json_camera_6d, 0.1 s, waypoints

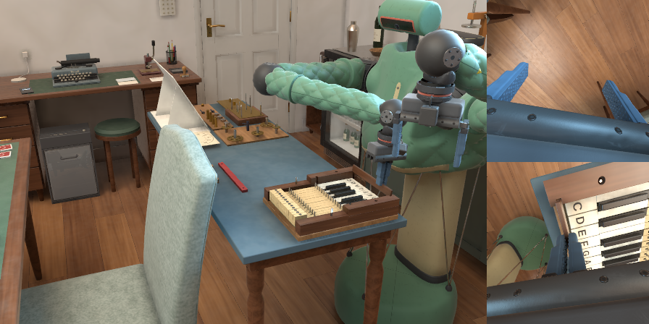R 416 57 1479, -6 93 37, -93 8 -35, 5. L 375 -14 1011, 2 92 39, 87 18 -46, 110. Camera 1557, -2 -92 -39
{"right": {"position": [0.416, 0.057, 1.479], "rotation": [0.352, 0.364, -0.862, -0.934, 0.078, -0.348], "gripper": 0.005}, "left": {"position": [0.375, -0.014, 1.011], "rotation": [0.493, -0.346, 0.798, 0.870, 0.179, -0.460], "gripper": 0.110}}

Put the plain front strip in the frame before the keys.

{"right": {"position": [0.414, 0.059, 1.479], "rotation": [0.352, 0.363, -0.863, -0.936, 0.151, -0.318], "gripper": 0.000}, "left": {"position": [0.376, -0.014, 1.011], "rotation": [0.494, -0.350, 0.796, 0.869, 0.174, -0.463], "gripper": 0.110}}
